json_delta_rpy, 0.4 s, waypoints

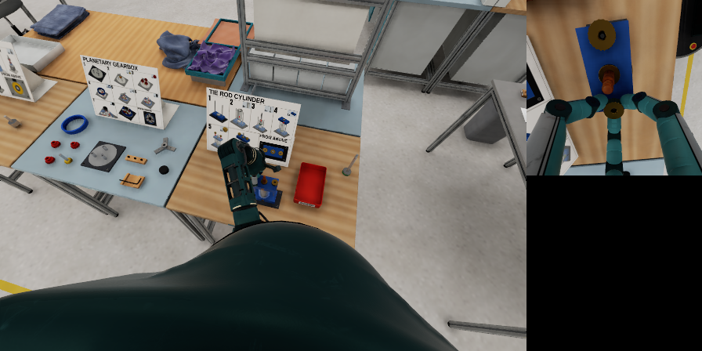R 504 142 955, -1 0 -100, -77 64 0, 19, tips 0 -18 152, 15 9 152, -15 8 151. Base. Camera 95 14 1720, 48 11 -87, 21 -98 0

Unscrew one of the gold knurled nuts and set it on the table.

{"arm": {"position": {"x": 1.0, "y": 0.2, "z": 0.9}, "rotation": {"roll": 0.5, "pitch": -0.4, "yaw": 36.8}, "grip": 0.17, "thumb": {"thumb_x": 0.0, "thumb_y": 31.2, "thumb_z": -21.0}, "index": {"index_x": -39.0, "index_y": -22.0, "index_z": -35.0}, "middle": {"middle_x": 36.1, "middle_y": -21.0, "middle_z": -32.0}}}
